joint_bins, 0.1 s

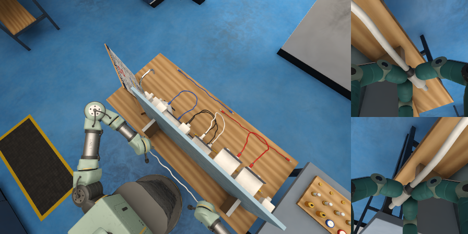R joints 106 47 -126 137 107 -97 117, 350 -276 184, 3 -25 -97, 100 3 2, 11, tips 0 -17 131, 8 6 131, -10 7 131. L joints 106 46 -125 135 107 -95 115, 358 266 183, 4 23 -97, -100 4 -3, 9, tips 0 16 132, 8 -7 131, -5 -9 129. Torso joints 390. Base. Camera 393 -55 1301, 20 26 -94, 69 -72 -5

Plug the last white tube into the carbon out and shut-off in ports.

128 128 128 128 128 128 128 0 128 128 128 128 128 128 128 128 128 128 128 128 128 128 128 128 0 128 128 128 128 128 128 128 128 128 128 128 128 128
